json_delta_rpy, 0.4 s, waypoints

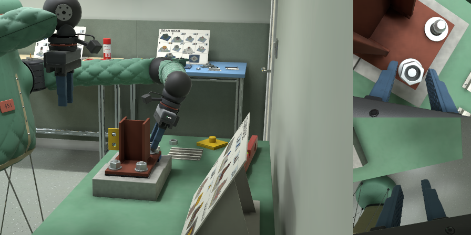R 658 -520 335, 0 0 -100, 14 -99 0, 28. L 727 -79 107, -34 -17 -93, -46 89 1, 43. Camera 1267 -1611 602, -28 93 -24, 96 29 2

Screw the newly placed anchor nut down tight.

{"right": {"position": {"x": 0.1, "y": 0.2, "z": -0.1}}, "left": {"position": {"x": 0.5, "y": 2.0, "z": -1.9}, "rotation": {"roll": 0.2, "pitch": -0.4, "yaw": 26.4}}}
